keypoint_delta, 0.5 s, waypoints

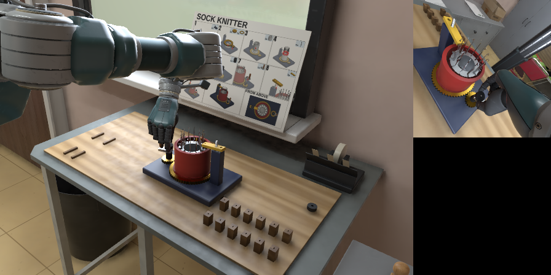R -93 550 952, 0 100 1, -20 1 -98, 10, tips 11 30 125, 18 64 126, 6 45 70, -10 42 62, -21 41 57. Base. Camera 636, 2 48 88, 100 -4 0

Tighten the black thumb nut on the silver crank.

R501500501500500505497500493t503496499i498504499m500500499r500500499l500500500 B500499500
